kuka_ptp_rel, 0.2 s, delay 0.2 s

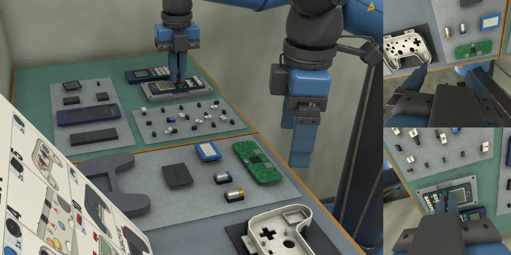R joints 14 -5 109 0 -104 -77, 392 -294 41, 0 0 -100, 89 -46 0, 9. L joints -14 13 100 0 -113 -31, 494 116 110, 0 0 -100, -71 -71 0, 94. Torso joints 777. Camera 959 420 448, -56 -65 -51, -76 65 1

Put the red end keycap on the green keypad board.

R: PTP_REL {A1 0.97, A2 -0.16, A3 -0.46, A4 -0.07, A5 0.52, A6 -1.51}
R: GRIP(6.5)
L: PTP_REL {A1 0.01, A2 0.04, A3 -0.09, A4 0.00, A5 0.03, A6 -0.01}
